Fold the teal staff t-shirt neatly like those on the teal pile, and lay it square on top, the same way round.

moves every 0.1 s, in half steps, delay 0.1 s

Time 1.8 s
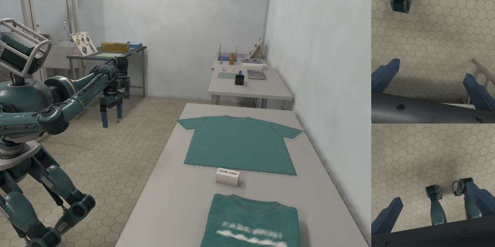C522 R422620557500600500469500405110e383597501 L415622643500600500531500595110e371598695

hold
R503492490500500498500
R510478473499500496500e491472477
R514466457497498492500e485450464
R515460449497498492500e477442459
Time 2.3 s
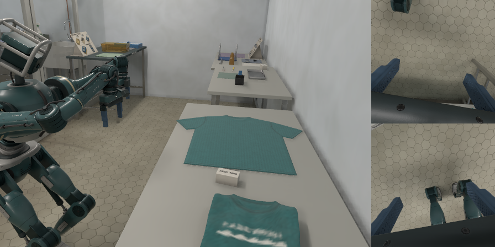C522 R424616552503600499470500405110e381591497 L415622643500600500531500595110e371598695

R515456444497498490500e473442458
R518450436497498490500e467440457
R517444432498498488500e463436459
R520442428498498488500e457434462
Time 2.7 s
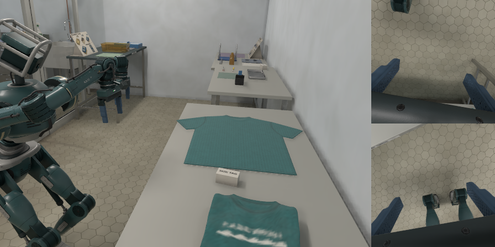C522 R427607540510599497471500404110e376582490 L415622643500600500531500595110e371598695

R522440424496496487500e458444466
R522438422496496485500e465462471
R522438422496498485500e473476474
R522440422496498485500e477482479
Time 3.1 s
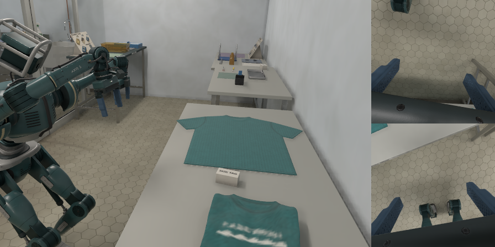C522 R432592522522597495474501404110e367569481 L415622643500600500531500595110e371598695

R522440424496498487500e478482483
R522440424496498487500e479482487
R520442428496498487500
R519446430496498487500
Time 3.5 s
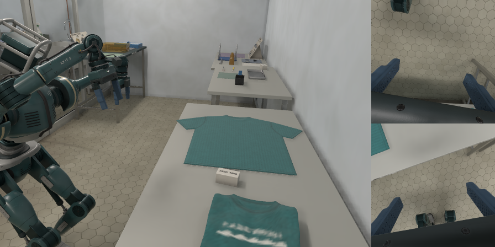C522 R436579505531595493475500403110e362565478 L415622643500600500531500595110e371598695

R518448436496498487500
R518452442498498488500
R515458449497498490500
R514466455497498492500
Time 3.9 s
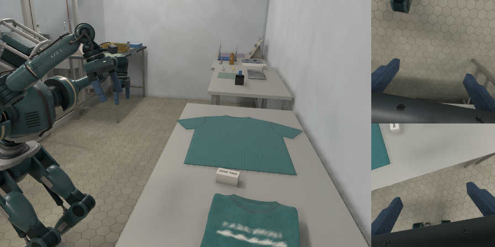C522 R440569493539592491477501403110e360562479 L415622643500600500531500595110e371598695

R510476469
R504488488498500498500
hold
R500500500
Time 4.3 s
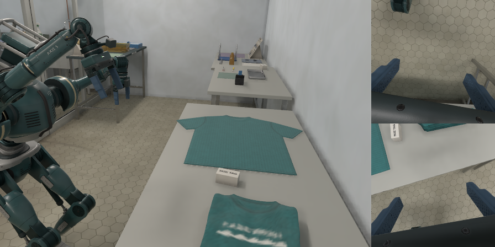C522 R441566489541591491478500402110e360561480 L415622643500600500531500595110e371598695

hold
hold
hold
B503503501
B507507502
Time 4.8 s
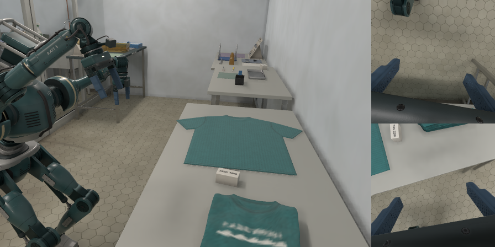C522 R441566489541591491478500402110e361561480 L415622643500600500531500595110e371598695

B511511504
B515516505
B519520506
B523524508
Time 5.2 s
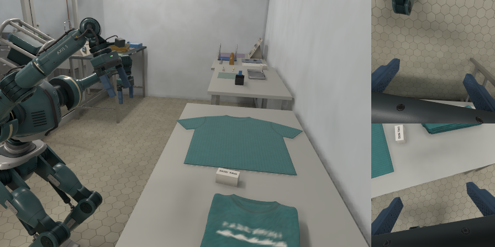C522 R450566495541591491479500402110e370561485 L422622649500600500530500596110e377598700

B527527509
B529531510
B532533511
B534536512
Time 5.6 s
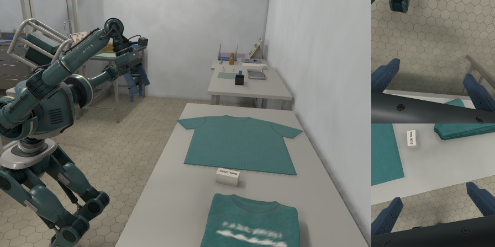C522 R465566506541591492482500402110e383561492 L434622659500600500527500596110e386598707

B535537512
B536538512
B537538512
B537538512
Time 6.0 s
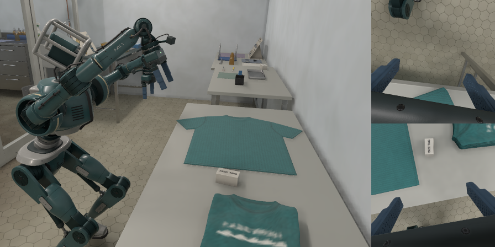C522 R490566525542591494486500401110e411561509 L452622676500600500523500597110e404598724

B536537512
B535537512
B533535511
B531532511
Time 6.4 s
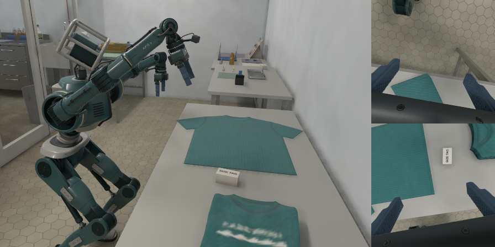C522 R511566541542591495489500401110e432561523 L468623691500600500520500598110e417598738

B528530510
B525527509
B522523507
B519519506
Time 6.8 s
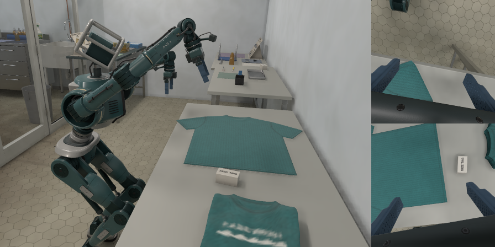C522 R526566555542591496492500400110e448561534 L479623703500600500517500599110e427598748

B515515505
B510510504
B505506502
hold
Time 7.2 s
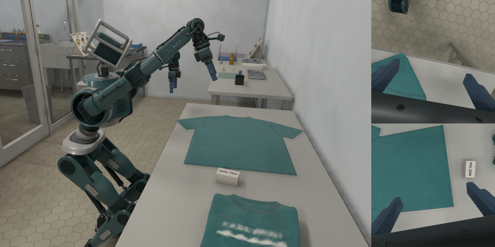C522 R533566560542591497493500400110e454561539 L483622708500600500516500599110e431598753

hold
hold
hold
hold
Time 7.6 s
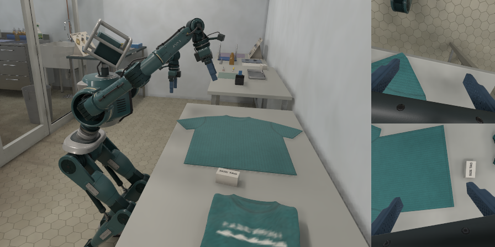C522 R532566560542591497493500400110e454561539 L483622708500600500516500599110e431598753

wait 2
L500502500
L502504500498500500500
L502508500496502501500
L502510500496502501500
L502512500494502501500
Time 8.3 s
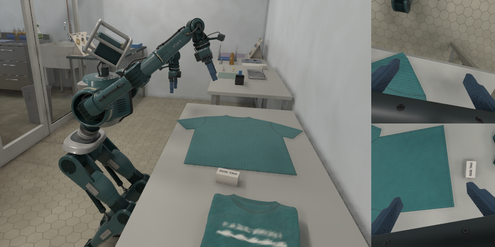C522 R532566560542591497493500400110e454561539 L484624708499600498517502599110e431600753

L504514499492504499500
L506518499492504499500
L507520495492506501500
L507522491490508501500
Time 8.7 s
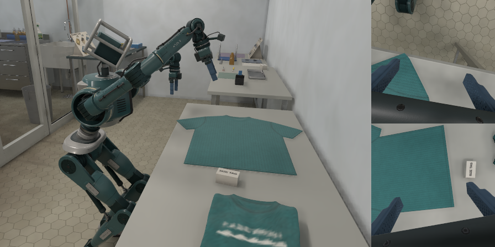C522 R532566560542591497493500400110e454561539 L484626708500600493519506598110e431603753

Re500500500 L510524487490508501500e504526499
L512526485488510500500e510530497
L515528476486514500500e517534496
L518532470486516500500e521534495
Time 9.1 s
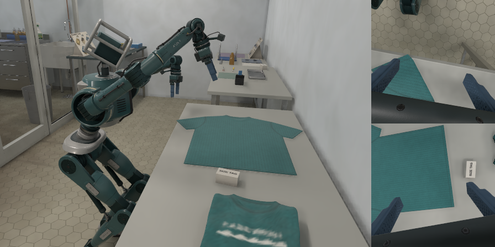C522 R532566560542591497493500400110e454561539 L486631706499599487524513596110e431607753

L518528468488516498500e523528493
L517526464490518499500e525526491
L517524460490522499500e530522490
L520522454490522497500e532516488
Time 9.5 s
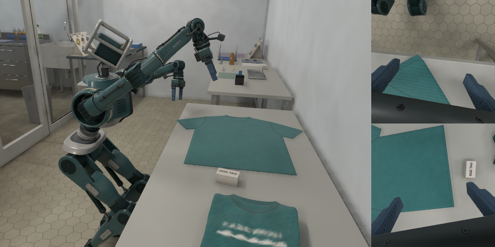C522 R532566560542591497493500400110e454561539 L490638698496597477538523590110e438615751

L520520452492524497500e536514485
L519518450494526497500e541508483
L519516450497526496500e541502483
L519514450499526496500e541498483
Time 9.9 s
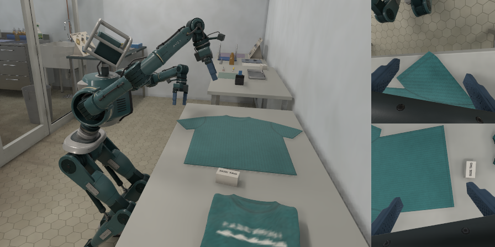C522 R532566560542591497493500400110e454562539 L494642688493596473554526580110e446617747

L516512452499526494500e539490481
L514510453501526494500e539486481
L514508457505526495500e539482481
L515506462507524493500e539476479
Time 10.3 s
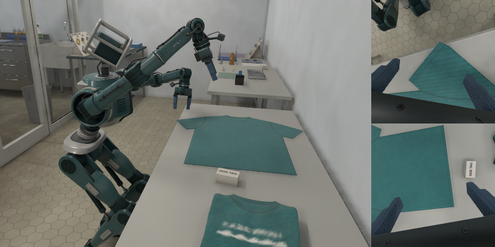C522 R532566560542591497493500400110e454562539 L498645677492596475570524567110e455614743

L514504468507522493500e533472480
L512502473509522493500e528470484
L511502477511522493500e529466482
Re500502500 L512504483511518493500e522468483
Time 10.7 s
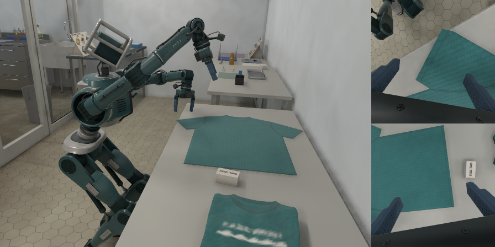C522 R532566560542591497493500400110e454562539 L501645671493598483582516555110e462608738

L512502487511516493500e518466484
L509500491511514493500e516470486
L511498495511512493500e512470487
L510500499511510495500e509470489
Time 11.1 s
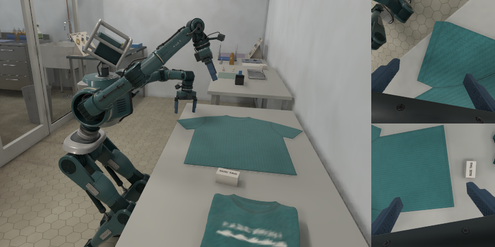C522 R532566560542591497493500400110e454561539 L503646668496599491588508547110e465603736

L508498501509508495500e507474491
L506498501507508495500e505478493
L506500501506506497500e503484494
L506500503504504499500e503488494
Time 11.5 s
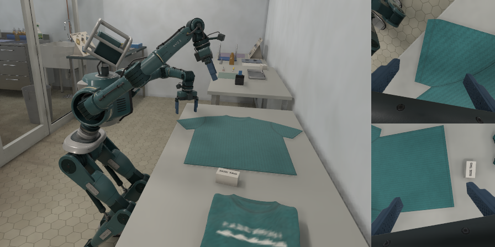C522 R532566560542591497493500400110e454561538 L505645668499600498591502541110e467597734

hold
hold
hold
L500500500
